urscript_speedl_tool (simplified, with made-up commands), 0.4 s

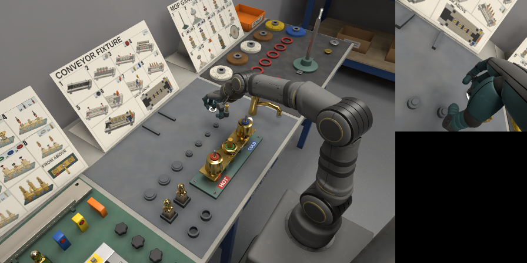R 47 712 774, -7 100 -6, -60 0 80, 25, tips 13 13 90, 14 65 92, 5 36 62. Base. Camera 779, 0 72 69, 100 1 0

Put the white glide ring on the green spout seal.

speedl(in_tool([-0.099, 0.124, 0.072, -0.02, -0.15, 0.11]), a=5)
rq_move(176)
set_thumb([0.000, 0.000, 0.000])
set_index([0.000, 0.000, 0.000])
set_middle([0.000, 0.000, 0.000])
set_base([0.000, 0.000, 0.000])
